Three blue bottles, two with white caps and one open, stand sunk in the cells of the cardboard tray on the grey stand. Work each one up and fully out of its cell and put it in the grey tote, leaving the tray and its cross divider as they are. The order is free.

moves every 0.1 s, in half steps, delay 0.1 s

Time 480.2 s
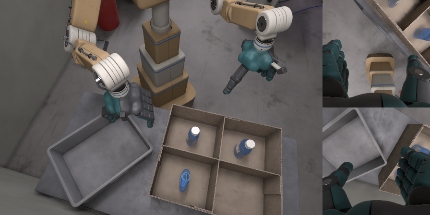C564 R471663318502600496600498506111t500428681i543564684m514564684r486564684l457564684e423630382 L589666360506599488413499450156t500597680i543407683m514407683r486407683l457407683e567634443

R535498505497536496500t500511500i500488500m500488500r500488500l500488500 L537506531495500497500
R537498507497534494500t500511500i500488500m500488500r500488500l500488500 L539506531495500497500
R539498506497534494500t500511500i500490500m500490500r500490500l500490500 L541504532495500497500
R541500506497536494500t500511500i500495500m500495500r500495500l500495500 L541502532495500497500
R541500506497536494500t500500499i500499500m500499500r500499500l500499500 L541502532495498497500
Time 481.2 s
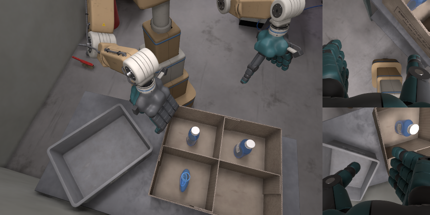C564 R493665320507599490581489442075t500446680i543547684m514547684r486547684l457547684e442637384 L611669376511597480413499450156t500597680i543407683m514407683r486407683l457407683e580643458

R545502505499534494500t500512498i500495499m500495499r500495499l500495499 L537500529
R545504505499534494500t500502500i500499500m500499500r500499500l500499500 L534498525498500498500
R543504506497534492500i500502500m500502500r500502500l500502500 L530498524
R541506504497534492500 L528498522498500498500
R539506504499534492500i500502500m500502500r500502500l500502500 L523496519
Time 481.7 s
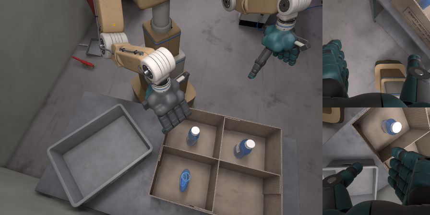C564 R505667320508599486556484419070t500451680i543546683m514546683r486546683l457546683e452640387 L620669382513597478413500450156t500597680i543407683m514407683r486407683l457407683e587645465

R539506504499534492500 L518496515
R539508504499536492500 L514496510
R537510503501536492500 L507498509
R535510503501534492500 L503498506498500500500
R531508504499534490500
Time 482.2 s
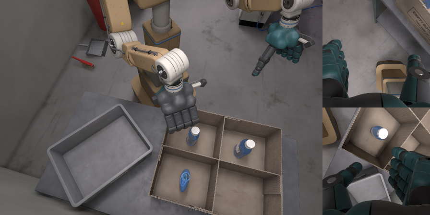C564 R515671320510598484525482405071t500450680i543547683m514547683r486547683l457547683e461641390 L623669384513597477413500450156t500597680i543407683m514407683r486407683l457407683e590645468

R529508504499534490500
R529510504501534490500
R527510502501534490500
R526510500501534490500
R522510501501534490500
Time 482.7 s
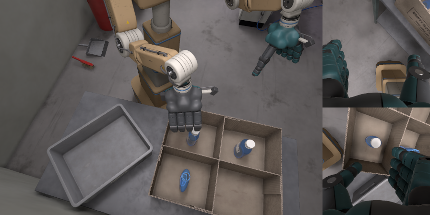C564 R523674320513597480491481402071t500450680i543547683m514547683r486547683l457547683e467642393 L624669384513597477413500450156t500597680i543407683m514407683r486407683l457407683e590645468

R521510503501534490500
R519510503501534492500
R516510502503534492500
R516510502505534491500
R514510502505534491500
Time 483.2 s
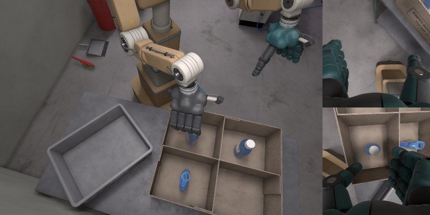C564 R529678320514597479458486410071t500450680i543547683m514547683r486547683l457547683e471643395 L624669384513597477413500450156t500597680i543407683m514407683r486407683l457407683e590645468

R512508500505534491500
R508508501505534491500
R508504503503534492500
R507504503503534492500
R507504503505532493500
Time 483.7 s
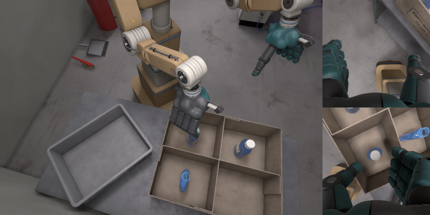C564 R532680319514597478431494428071t500450680i543547683m514547683r486547683l457547683e473643396 L624669384513597477413500450156t500597680i543407683m514407683r486407683l457407683e590645468

R504504501505530493500
R504500499503524493500
R500500500501518496500
R498498502502512498500
hold
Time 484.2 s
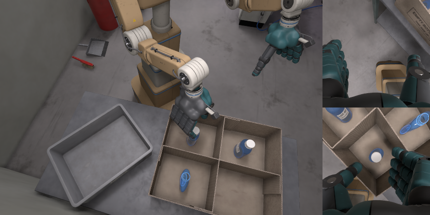C564 R533682319514597478417500444071t500450680i543547683m514547683r486547683l457547683e474642396 L624669384513597477413500450156t500597680i543407683m514407683r486407683l457407683e590645468

R498496502
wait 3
R498496502
R497492505 L497494505
hold
L496494503
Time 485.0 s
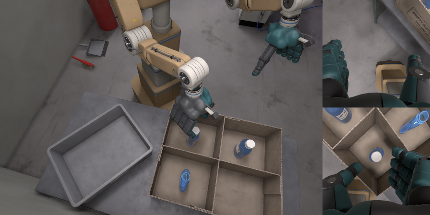C564 R533681320514597479417500444071t500450680i543547683m514547683r486547683l457547683e473642396 L623669384513597477413500450156t500597680i543407683m514407683r486407683l457407683e590645468

hold
hold
R500502500t500503500i500497500m500497500r500497500l500497500
R500508498t500505500i500495500m500495500r500495500l500495500
R500518498
R501524496500500498500t500505500i500495500m500495500r500495500l500495500
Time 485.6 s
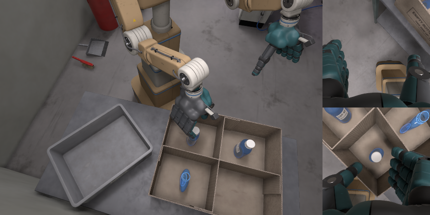C564 R533683319514597479417500444067t500452680i543544683m514544683r486544683l457544683e474642396 L623669384513597477413500450156t500597680i543407683m514407683r486407683l457407683e590645468

R503530493t500501500i500499500m500499500r500499500l500499500
R503534493t500507499i500497500m500497500r500497500l500497500
R505536493t500502500
R505534493t500505499
R505530493t500512498i500494499m500494499r500494499l500494499
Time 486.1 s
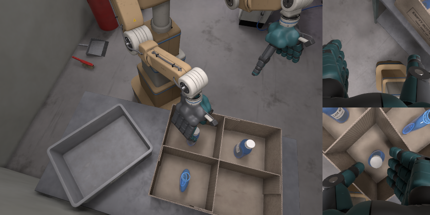C564 R534693317515597479417500444058t500457680i543540684m514540684r486540684l457540684e474642396 L623669384513597477413500450156t500597680i543407683m514407683r486407683l457407683e590645468

R503526495t500503500i500498500m500498500r500498500l500498500
R502518498t500499500i500500501m500500501r500500501l500500501
R500510500i500502500m500502500r500502500l500502500
R500504500t500496501
hold
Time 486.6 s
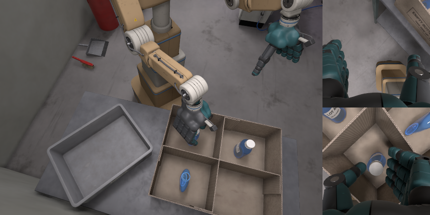C564 R536699315515597479417500444054t500460680i543539684m514539684r486539684l457539684e475642395 L623669384513597477413500450156t500597680i543407683m514407683r486407683l457407683e590645468

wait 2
Rt500505500i500496500m500496500r500496500l500496500
hold
Ri500496500m500496500r500496500l500496500
Rt500505500i500496500m500496500r500496500l500496500
Rt500505500i500496500m500496500r500496500l500496500
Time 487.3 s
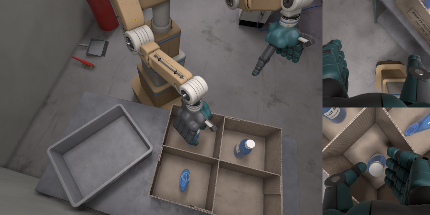C564 R536699315515597479417500444046t500463681i543534683m514534683r486534683l457534683e475642396 L623669384513597477413500450156t500597680i543407683m514407683r486407683l457407683e590645468

Rt500505500i500496500m500496500r500496500l500496500
Rt500505500i500496500m500496500r500496500l500496500
Rt500505500i500496500m500496500r500496500l500496500
Rt500505500i500496500m500496500r500496500l500496500
Rt500505500i500496500m500496500r500496500l500496500
Rt500505500i500496500m500496500r500496500l500496500
Rt500502500i500496500m500496500r500496500l500496500
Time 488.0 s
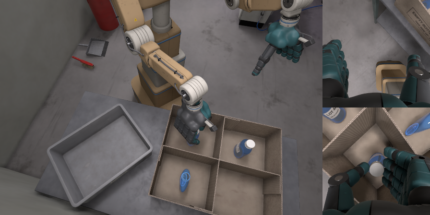C564 R536699315515597479417500444031t500470681i543527683m514527683r486527683l457527683e475642396 L623669384513597477413500450156t500597680i543407683m514407683r486407683l457407683e590645468

Rt500500499i500496500m500496500r500502500l500496500
Ri500496500m500496500r500502500l500496500
Rt500500499i500495500m500495500l500495500
hold
Rt500500501i500495500m500495500l500495500
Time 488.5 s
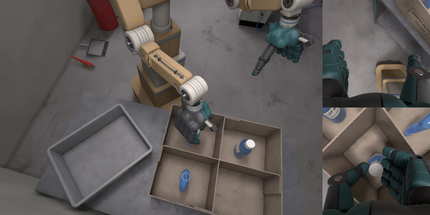C564 R536699315515597479417500444030t500468680i543524684m514524684r486524684l457524684e475642396 L623669384513597477413500450156t500597680i543407683m514407683r486407683l457407683e590645468

Ri500495500m500495500l500495500
Ri500495500m500495500l500495500
Rt500501500i500495500m500495500l500495500
Rt500501499i500495500m500495500l500495500
Ri500494500m500494500l500494500
hold
Ri500494500m500494500l500494500
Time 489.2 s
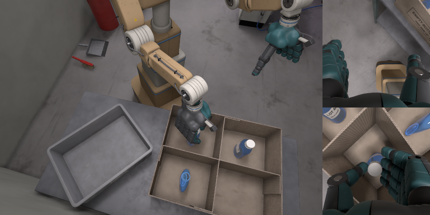C564 R536699315515597479417500444030t500466681i543522684m514522684r486522684l457522684e475642396 L623669384513597477413500450156t500597680i543407683m514407683r486407683l457407683e590645468

hold
Ri500494499m500494499l500494499
Rt500501499i500493499m500493499l500493499
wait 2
Rt500501500
Rt500504499i500498499m500498499r500498499l500498499
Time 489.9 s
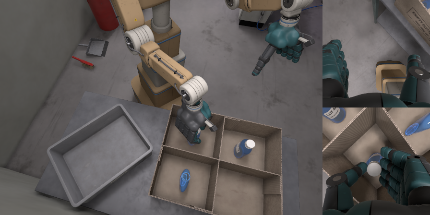C564 R536699315515597479417500444030t500464681i543520684m514520684r486520684l457520684e475642396 L623669384513597477413500450156t500597680i543407683m514407683r486407683l457407683e590645468

Rt500509498i500496499m500496499r500496499l500496499
Rt500515496i500494498m500494498r500494498l500494498
Rt500516496i500494498m500494498r500494498l500494498
Rt500515496i500494498m500494498r500494498l500494498
hold
hold
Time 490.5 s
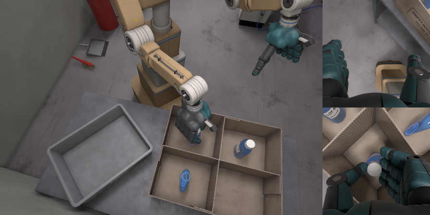C564 R536699315515597479417500444027t500466680i543519684m514519684r486519684l457519684e475642396 L623669384513597477413500450156t500597680i543407683m514407683r486407683l457407683e590645468

R498490502
R498482502
R498472502
R498462502
R496450503
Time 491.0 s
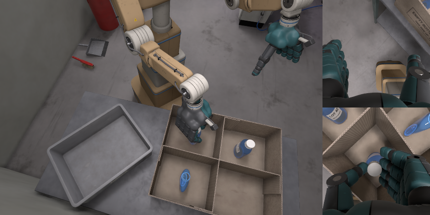C564 R536694315515597478417500444026t500467680i543519684m514519684r486519684l457519684e475641395 L623669384513597477413500450156t500597680i543407683m514407683r486407683l457407683e590645468

R496442501
R498438500
R500434502500500500500
R500430502
R498428502
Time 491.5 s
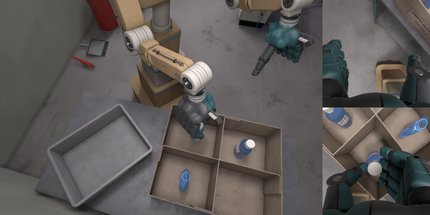C564 R536678315515596478417500444026t500467680i543519684m514519684r486519684l457519684e475639392 L623669384513597477413500450156t500597680i543407683m514407683r486407683l457407683e590645468

R496430503
R498432502
R498436502
R498440502
R498448502t500511497
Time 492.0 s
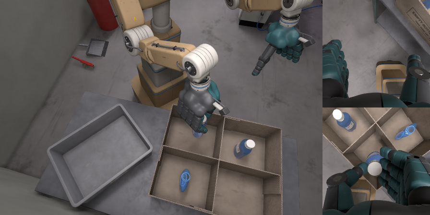C564 R535661315515596478417500444026t500467680i543519684m514519684r486519684l457519684e476633386 L623669384513597477413500450156t500597680i543407683m514407683r486407683l457407683e590645468

R498458502t500510497i500495498l500495498
R498470502t500508498m500495498r500495498
R498480502
R498488502t500509498i500496499l500496499
hold
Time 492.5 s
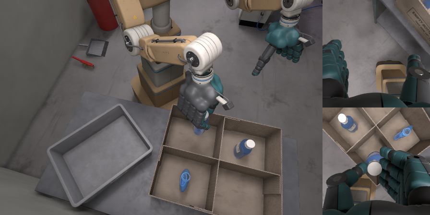C564 R535654315515596478417500444027t500466680i543519683m514519683r486519683l457519683e477631384 L623669384513597477413500450156t500597680i543407683m514407683r486407683l457407683e590645468

hold
R490496499500502500500
R481496497
R471496494500504500500
R460496490500506500500
R447494486500508500500
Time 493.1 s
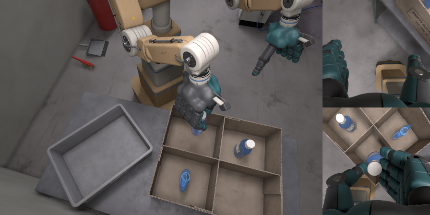C564 R531654314514596478416500446027t500466680i543519683m514519683r486519683l457519683e473631383 L623669384512597477413499450156t500597680i543407683m514407683r486407683l457407683e590645468

R437494483500510500500
R424494481500512502500
R418496480500514502500
R414496480500514500500
R413494483500514500500
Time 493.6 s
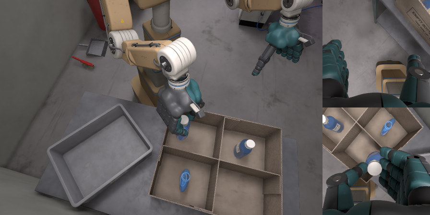C564 R512654308511597477410499456027t500466680i543519683m514519683r486519683l457519683e457631379 L623669384512597477413499450156t500597680i543407683m514407683r486407683l457407683e590645468

R413494485500514502500
R413494487502514502500
R415496488502514502500
R413496489500514502500
R413498489500514502500
